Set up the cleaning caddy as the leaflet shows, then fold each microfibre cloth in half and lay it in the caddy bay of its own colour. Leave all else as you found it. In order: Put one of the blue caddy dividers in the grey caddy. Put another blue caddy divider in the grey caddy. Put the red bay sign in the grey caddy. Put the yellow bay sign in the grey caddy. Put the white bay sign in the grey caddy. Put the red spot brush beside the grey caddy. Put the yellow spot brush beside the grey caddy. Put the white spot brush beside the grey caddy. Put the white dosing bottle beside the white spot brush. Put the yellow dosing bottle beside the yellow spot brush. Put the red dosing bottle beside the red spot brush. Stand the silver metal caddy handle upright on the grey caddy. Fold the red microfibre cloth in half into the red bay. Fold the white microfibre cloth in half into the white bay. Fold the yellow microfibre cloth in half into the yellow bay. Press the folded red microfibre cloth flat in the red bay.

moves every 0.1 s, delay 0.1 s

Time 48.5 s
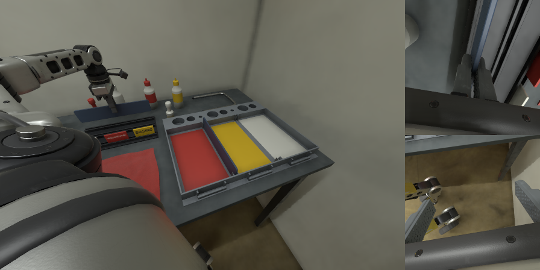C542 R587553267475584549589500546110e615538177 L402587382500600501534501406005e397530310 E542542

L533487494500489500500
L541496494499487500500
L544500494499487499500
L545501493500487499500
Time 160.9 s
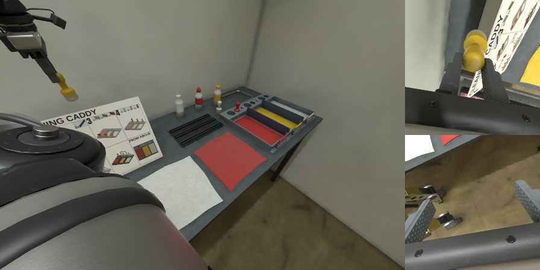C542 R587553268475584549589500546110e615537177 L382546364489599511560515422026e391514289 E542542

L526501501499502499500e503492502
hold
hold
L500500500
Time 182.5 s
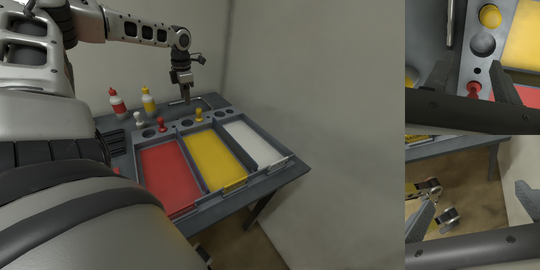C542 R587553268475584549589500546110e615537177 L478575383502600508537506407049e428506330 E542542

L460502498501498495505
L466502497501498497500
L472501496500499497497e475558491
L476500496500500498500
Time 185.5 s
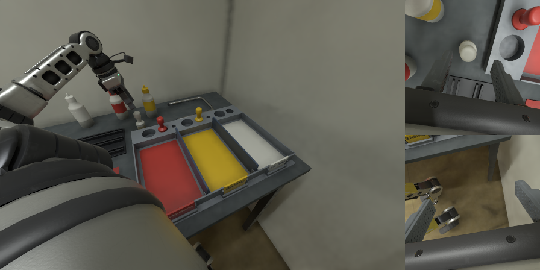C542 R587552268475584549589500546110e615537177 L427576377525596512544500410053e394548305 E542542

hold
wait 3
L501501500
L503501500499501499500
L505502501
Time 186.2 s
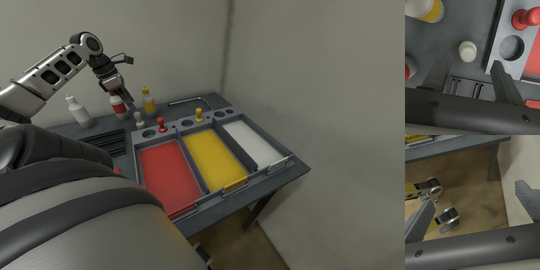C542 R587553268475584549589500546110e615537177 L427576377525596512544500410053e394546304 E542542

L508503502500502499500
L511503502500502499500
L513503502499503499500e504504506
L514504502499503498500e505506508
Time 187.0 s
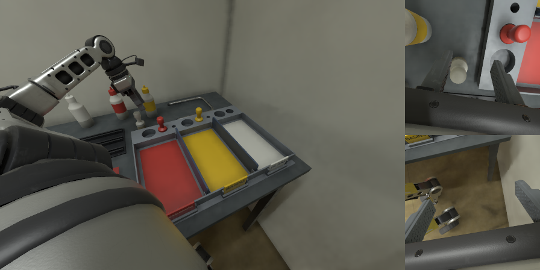C542 R587552268475584549589500546110e615537177 L437579378529595508536496407053e397547309 E542542

L522501503500505499500e508500511
L523501503500506499500e508499511
L523499503500506499500e508498511
L522498503500506500500e508497510
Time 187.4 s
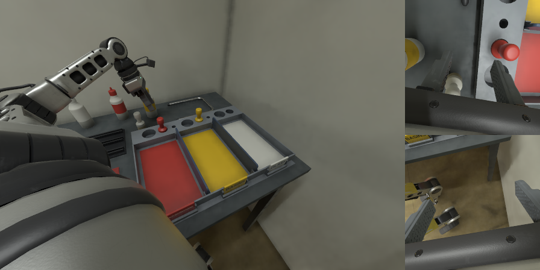C542 R587553268475584549589500546110e615537177 L447580380531595505529496404053e400548314 E542542

L521496503501505500500e508495511
L520496503502505500500e508494510
L518495502501505501500e508493510
L516492503502505502500e507490509
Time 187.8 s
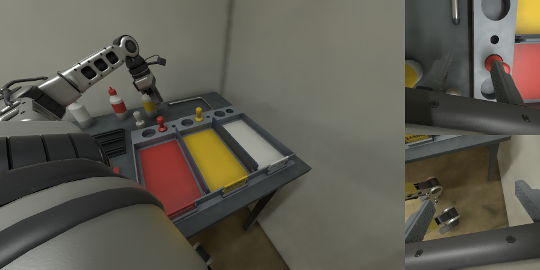C542 R587553268475584549589500546110e615537177 L455579381531595504521497402053e404546319 E542542

L512493503502504502500e506490508
L509491503502504502500e505488506
L506491503502503503500
L503490504503501503500
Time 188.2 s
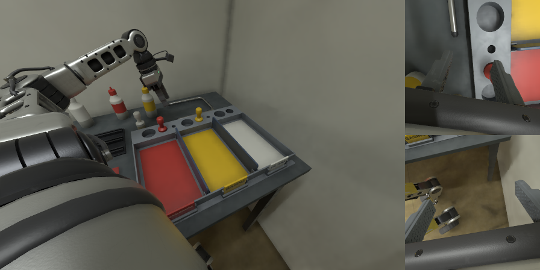C542 R587552268475584549589500546110e615537177 L461575382528596504514500401053e407540322 E542542

L499490504503500503500
L495491504503500503500e500494500
L492491503502499503500
L489491503502498502500e496486495
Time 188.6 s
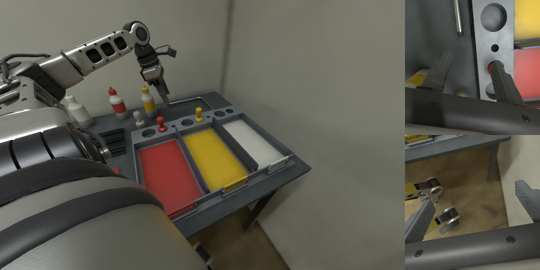C542 R587552268475584549589500546110e615537177 L461571384524597507513504401053e407534323 E542542

L485492503502497502500e494482493
L479491503503495502500e491480489
L472492502502494502500e489483487
L472494500501494502500e489488487
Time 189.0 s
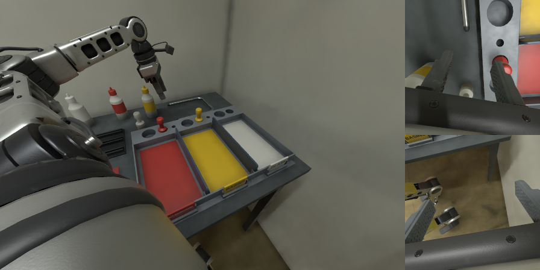C542 R587553268475584549589500546110e615537177 L458569385521597510514507401053e406530321 E542542

L477497499501494501500e491493489
L479500499500494500500e491497489
L478501498500494500500e492499489
L478502497499495499500e492499489
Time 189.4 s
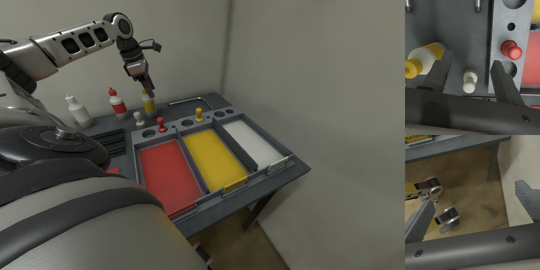C542 R587553268475584549589500546110e615537177 L447567385518597514523510403053e401527316 E542542

L479505495499495499500e492502490
L481505496499495498500e491502488
L482507495499495498500e492503489
L484507495498495498500e493504490
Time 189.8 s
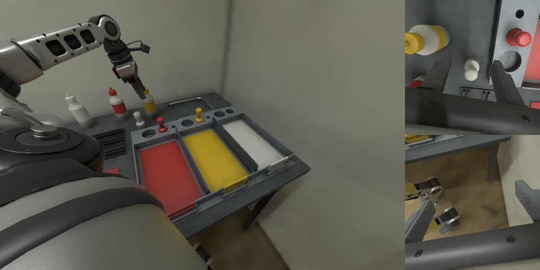C542 R587553268475584549589500546110e615537177 L437568383519597514532508406053e398527310 E542542

L486508495498495498500e494506491
L488508495499496498500e494506491
L489508495499496498500e495506492
L491508495498497498500e496505494
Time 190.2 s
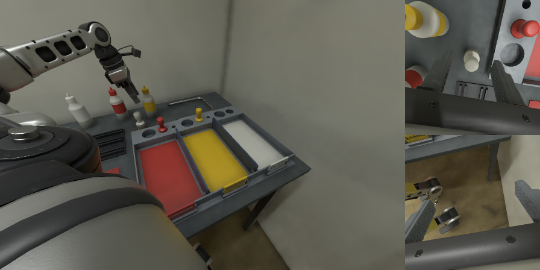C542 R587553268475584549589500546110e615537177 L431572381521597514539505408053e395529306 E542542

L492508495498497498500e497506496
L495506497499498498500e497504495
L496506497499498498500e498504497
L497504498e498503497
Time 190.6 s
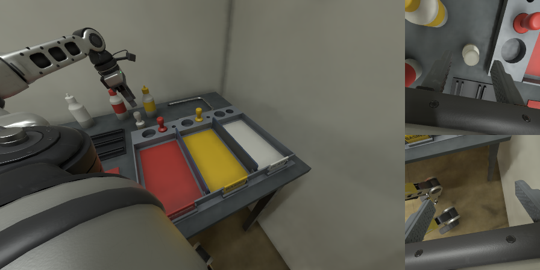C542 R587553268475584549589500546110e615537177 L428574379523596513543502410053e393532304 E542542

L498503498e499502498
hold
hold
hold
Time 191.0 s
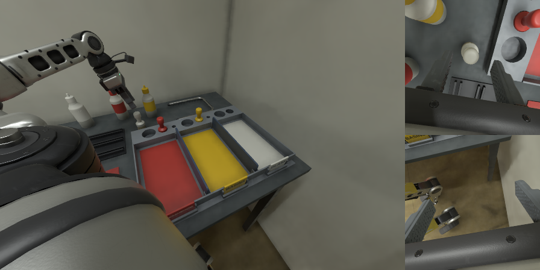C542 R587553268475584549589500546110e615537177 L427576378524596512544500410053e393532303 E542542

hold
L499508499499499499500
L499515499
L499522499
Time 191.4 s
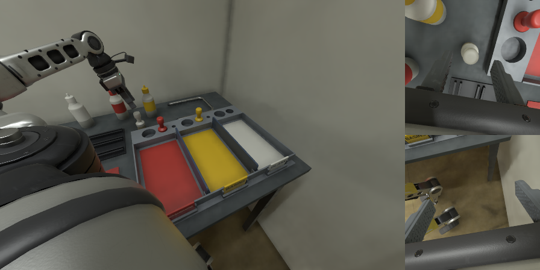C542 R587552268475584549589500546110e615537177 L427576378525596512544500410053e393532303 E542542

L501524499
L501523499
L501519500500500500489
L500513500
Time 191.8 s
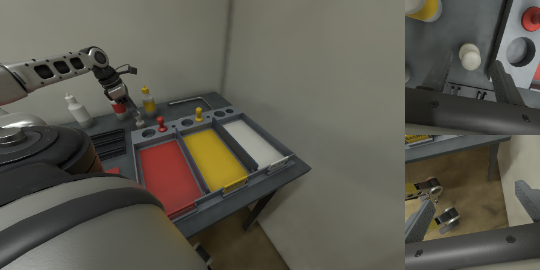C542 R587552268475584549589500546110e615537177 L427585378525596512545499411053e392532302 E542542

L500509501500500500468
L499505501
hold
L499504500
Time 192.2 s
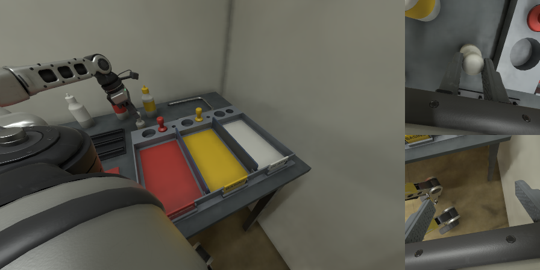C542 R587552268475584549589500546110e615537177 L427590378525596512545499411026e393532303 E542542

L499504500500500500490
L499504500500500500490
L500504500500500501490
hold
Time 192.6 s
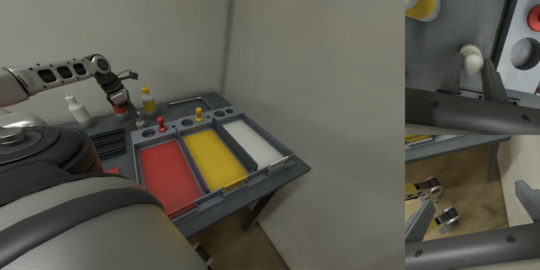C542 R587552268475584549589500546110e615537177 L427590378526596512545499410026e392532302 E542542

hold
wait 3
L499495501
L500484502
L503471503
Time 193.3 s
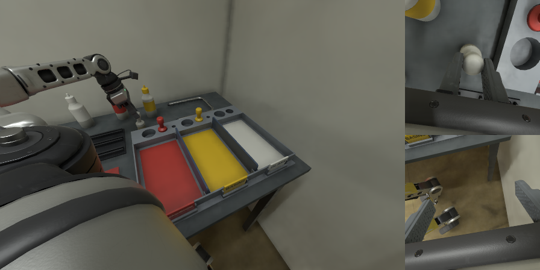C542 R587552268475584549589500546110e615537177 L426589378525596512545499410026e392532302 E542542

L508465504
L518469507
L529478510
L537485512
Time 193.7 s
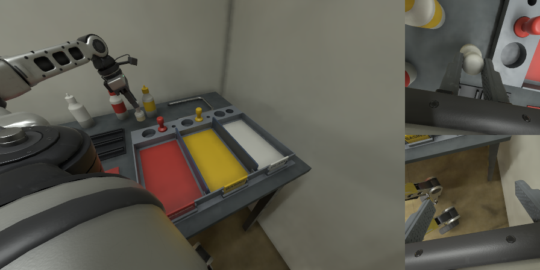C542 R587552268475584549589500546110e615537177 L430576380525596512545500411026e394532305 E542542

L542488514
L543490515
L543491515
L542492515
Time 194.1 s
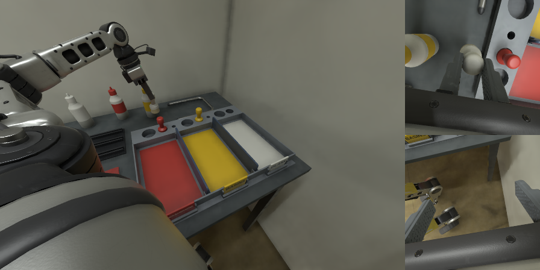C542 R587552268475584549589500546110e615537177 L447571386525596512545499410026e402534317 E542542

L543492515
L543494515e529502525
Re501497498 L542495514e530499523
L541497514e531499521
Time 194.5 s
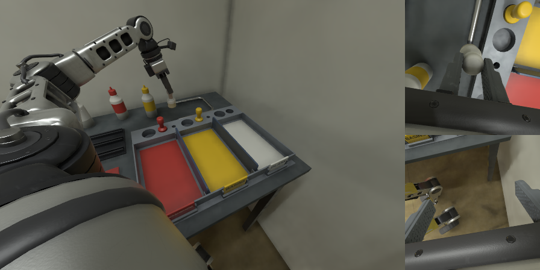C542 R587553268475584549589500546110e615537177 L466568392525596512545499411026e414536329 E542542

Re501500499 L541500515e533500520
L543501515
L544500514
L543500512
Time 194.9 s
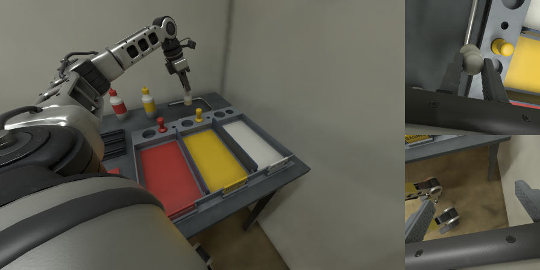C542 R587553268475584549589500546110e615537177 L484568399525596512545499411026e428536338 E542542

L542500512
L542500513
L543500513
L543502510
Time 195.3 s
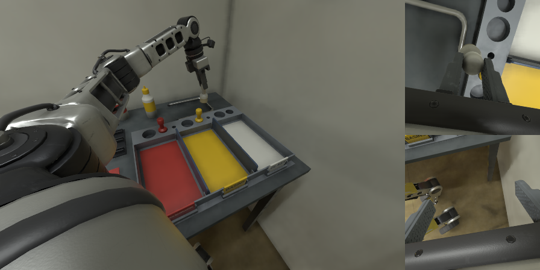C542 R587553268475584549589500546110e615537177 L502568404525596511545499410026e446536343 E542542

L543504506
L541507500
L539511493
L535516490e520504497
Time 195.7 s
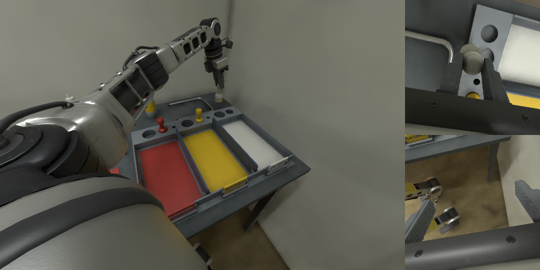C542 R587553268475584549589500546110e615537177 L520570407525596512545499410026e465534344 E542542

L529520490e514506498
L517519494
L506516498
L500509500
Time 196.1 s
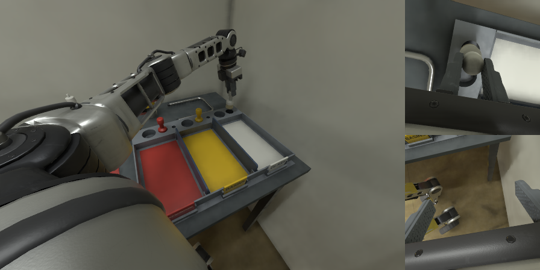C542 R587553268475584549589500546110e615537177 L532577403525596512545500411026e472536343 E542542

hold
hold
hold
L501501500
L503502500
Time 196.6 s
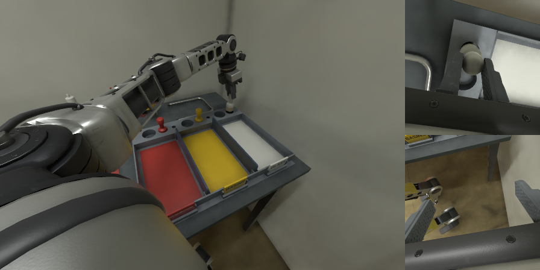C542 R587553268475584549589500546110e615537177 L533580403525596512545500411026e471538343 E542542

L503503500
L501504500
L500504500
L500503500
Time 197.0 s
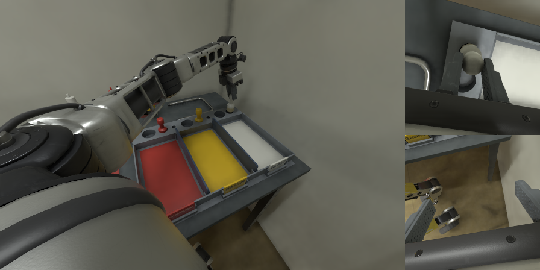C542 R587553268475584549589500546110e615537177 L533581403525596512545500410026e472538343 E542542

L500503500
L500504500
L499505499
L499506499
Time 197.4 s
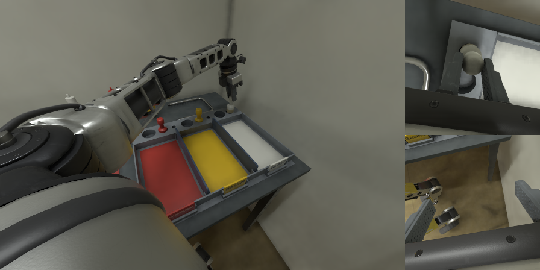C542 R587553268475584549589500546110e615537177 L533583403525596512545500410026e472539343 E542542

L500506500
L501505500
L501506499
L500507500
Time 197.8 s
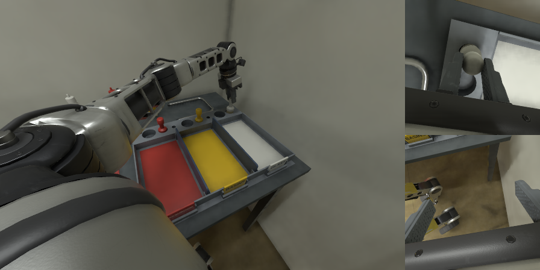C542 R587553268475584549589500546110e615537177 L533585403525596512545500411026e472540343 E542542

L500507500
L501505500
L501504500
L500504500
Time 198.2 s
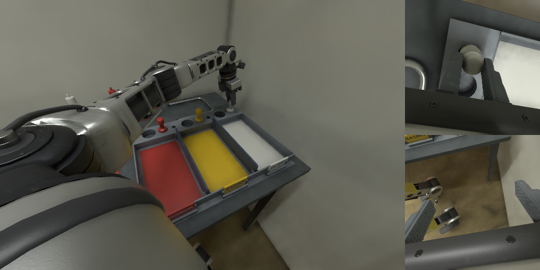C542 R587553268475584549589500546110e615537177 L534588403525596512545500411026e472541343 E542542

L500505500
L500506500
L500500500
hold
hold
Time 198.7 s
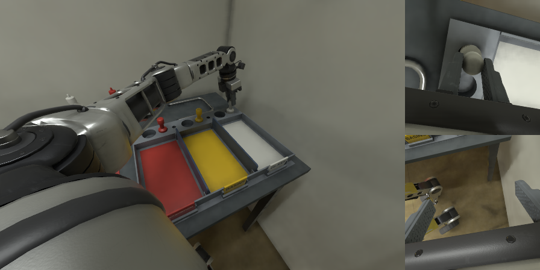C542 R587553268475584549589500546110e615537177 L534588404525596512545500411026e472542343 E542542

hold
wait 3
L499500500
hold
hold
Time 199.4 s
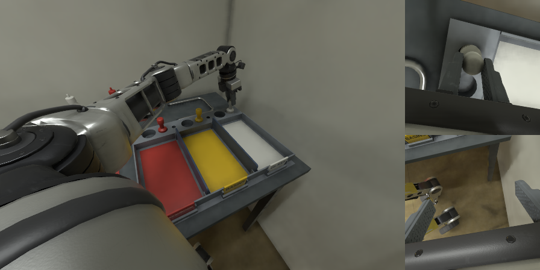C542 R587553268475584549589500546110e615537177 L533588403525596512545500411026e472542343 E542542

hold
L499501500
L499502500
hold
L500502500
L501502500
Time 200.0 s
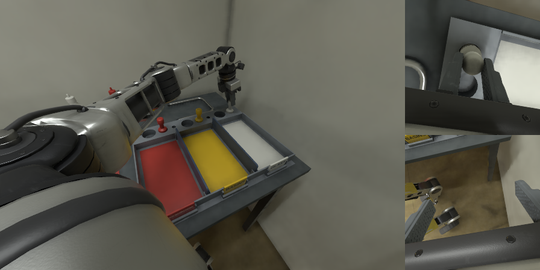C542 R587553268475584549589500546110e615537177 L533588403525596512545500411026e471542343 E542542

L501503500
L500503500
L500503500
hold
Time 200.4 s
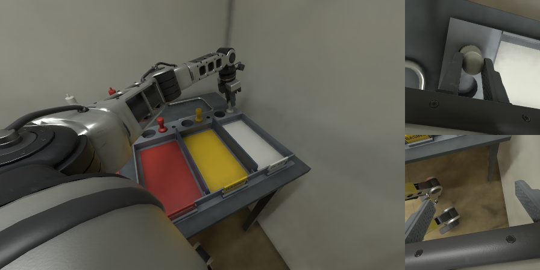C542 R587553268475584549589500546110e615537177 L533589403525596512545500410026e471542343 E542542

L500503500
L500504500
hold
L500500500
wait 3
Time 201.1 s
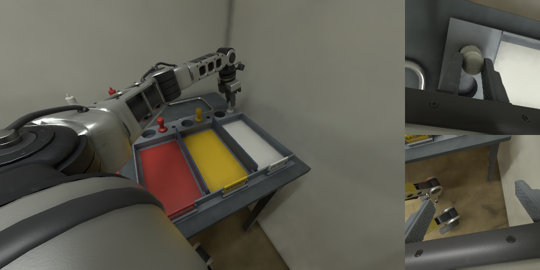C542 R587553268475584549589500546110e615537177 L533589403525596512545500410026e471542343 E542542

hold
hold
L500500500500500500515
L500500500500500500513
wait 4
L500500501500500500514
